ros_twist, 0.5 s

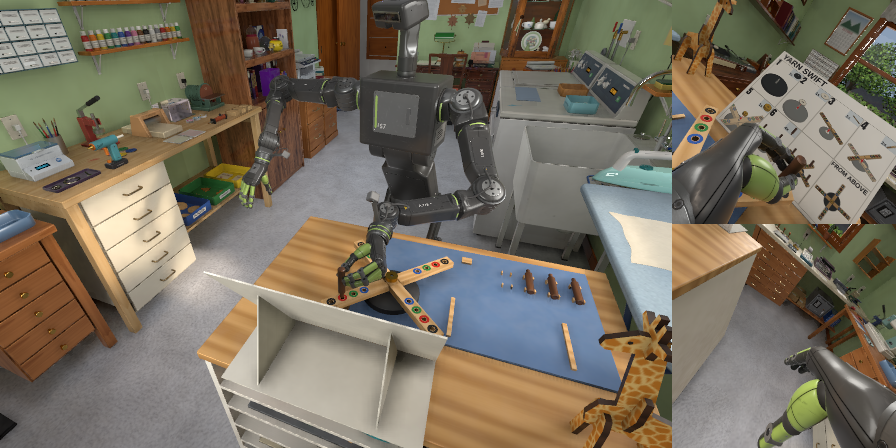R 396 -415 862, 0 0 -100, 100 0 0, 96, tips 15 -12 123, 21 106 124, 4 106 125, -13 107 122, -28 104 102. L 695 158 959, 83 -44 -33, -47 -88 -2, 11, tips 16 -30 124, 24 -57 126, 7 -55 125, -10 -43 56, -22 -41 51. Base. Camera 1193 465 1503, -69 -46 -56, -54 84 -3

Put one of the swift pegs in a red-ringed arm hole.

right_twist: {linear: {x: 0.000, y: 0.000, z: 0.000}, angular: {x: 0.00, y: 0.00, z: 0.00}}
right_gripper: {position: 0.096}
right_thumb: {thumb_x: 0.000, thumb_y: 0.000, thumb_z: 0.000}
right_index: {index_x: 0.000, index_y: 0.000, index_z: 0.000}
right_middle: {middle_x: 0.000, middle_y: 0.000, middle_z: 0.000}
right_ring: {ring_x: 0.000, ring_y: 0.000, ring_z: 0.000}
right_little: {little_x: 0.000, little_y: 0.000, little_z: 0.000}
left_twist: {linear: {x: 0.000, y: 0.000, z: -0.003}, angular: {x: 0.01, y: 0.01, z: 0.00}}
left_gripper: {position: 0.000}
left_thumb: {thumb_x: 0.000, thumb_y: 0.000, thumb_z: 0.000}
left_index: {index_x: 0.000, index_y: 0.000, index_z: 0.000}
left_middle: {middle_x: 0.001, middle_y: -0.002, middle_z: 0.002}
left_ring: {ring_x: 0.000, ring_y: 0.000, ring_z: 0.000}
left_little: {little_x: 0.000, little_y: 0.000, little_z: 0.000}
cmd_vel: {linear: {x: 0.000, y: 0.000}, angular: {z: 0.000}}
